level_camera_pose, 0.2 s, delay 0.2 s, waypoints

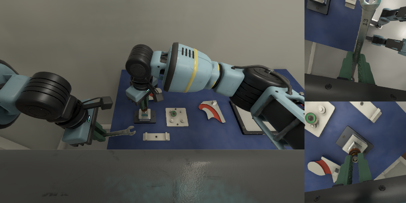R -34 447 308, -1 100 0, -63 0 -77, 13. L -160 408 164, 21 98 1, 7 0 -100, 12. Base. Head 0 54. Camera 551, 0 81 59, 100 0 0
R492612327499600500437500423013 L460602291521598501507500400012 B500500500 E500500

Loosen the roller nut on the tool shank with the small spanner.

R492611327499600500436500423009 L460602291521598502507500400000
